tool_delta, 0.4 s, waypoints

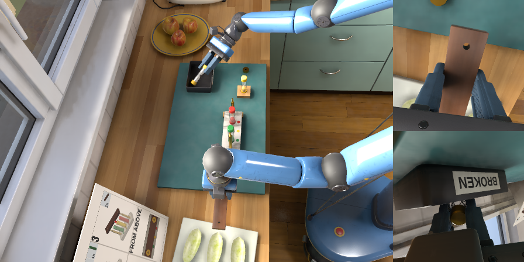R -79 1004 903, -67 48 -56, 64 0 -77, 21. L -32 984 377, 0 100 0, 99 0 -11, 37. Camera 1066, -9 85 52, 99 11 0

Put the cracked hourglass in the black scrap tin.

R501500500500500500510 L500500501500500500495
